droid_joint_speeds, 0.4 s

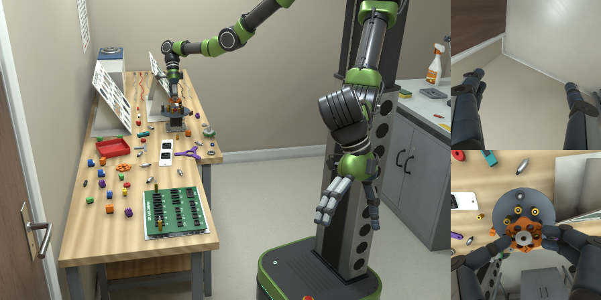R joints 56 41 40 29 -106 52, 438 -664 950, -2 -3 -100, -27 -96 4, 42, tips 0 -29 128, 12 30 131, -12 30 131. L joints 41 37 76 -30 -114 -46, 532 685 1125, 33 35 -88, -94 6 -33, 126, tips 0 75 145, 12 -74 147, -12 -74 147. Torso joints 783. Base. Camera 1101 1258 1654, -40 -81 -43, -90 44 1

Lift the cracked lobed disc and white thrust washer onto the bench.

[-0.02, -0.23, 0.47, 0.17, -0.02, 0.44, 0.78, 0.000, 0.000, 0.000, 0.000, 0.000, 0.000, 0.000, 0.000, 0.000, 0.00, 0.00, 0.00, 0.00, 0.00, 0.00, 0.00, 0.000, 0.000, 0.000, 0.000, 0.000, 0.000, 0.000, 0.000, 0.000, 0.000, 0.000, 0.000, 0.000]
